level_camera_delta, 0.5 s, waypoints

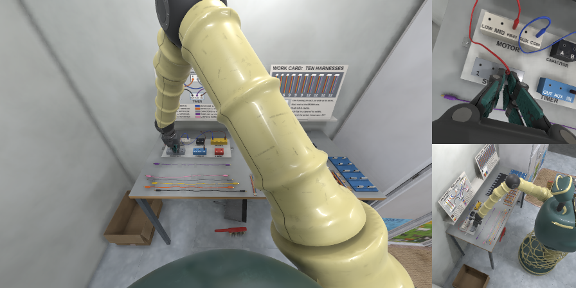R -237 573 643, 0 94 33, 100 0 0, 8. Base. Head -18 40. Camera 638, 0 64 77, 100 0 0

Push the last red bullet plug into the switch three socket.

R500516500500500500492 B500500500
